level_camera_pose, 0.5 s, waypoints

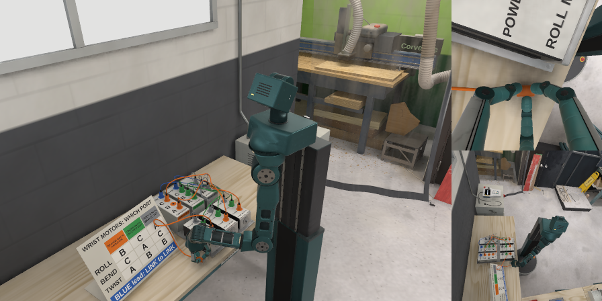R -149 1225 1193, 12 98 15, 60 5 -80, 17, tips 0 -18 151, 14 8 151, -13 8 151. Base. Camera 1252, -1 48 88, 100 2 0
R463806548512598515560505420017t500500500i500500500m500500500 B500500500

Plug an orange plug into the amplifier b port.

R461807547508599511573502432002t500504498i492495496m505497497
